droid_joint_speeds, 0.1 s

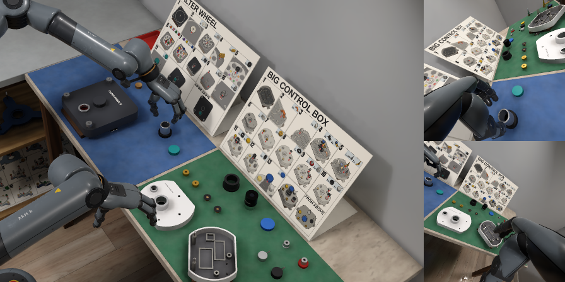R joints 77 120 -63 120 -78 61 -156, 465 -317 1095, 0 0 -100, 100 0 0, 96, tips 17 -13 122, 29 106 123, 6 107 125, -18 107 121. L joints 99 56 -105 85 106 -34 8, 708 134 942, -1 1 -100, -80 60 1, 44, tips 16 -17 123, 26 -77 124, 6 -77 125, -13 -40 66. Torso joints 598. Base. Camera 291 -1117 2180, 30 64 -71, 93 -35 8

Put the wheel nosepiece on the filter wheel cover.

[0.00, 0.01, -0.01, 0.00, 0.01, -0.01, -0.01, 0.00, 0.000, 0.000, 0.000, 0.000, 0.000, 0.000, 0.000, 0.000, 0.000, 0.000, 0.000, 0.000, -0.01, -0.12, -0.19, -0.05, 0.02, 0.20, 0.02, 0.55, 0.000, 0.000, 0.000, 0.000, 0.000, 0.000, 0.000, 0.000, 0.000, 0.000, 0.000, 0.000, 0.001, 0.000, 0.000, 0.00]
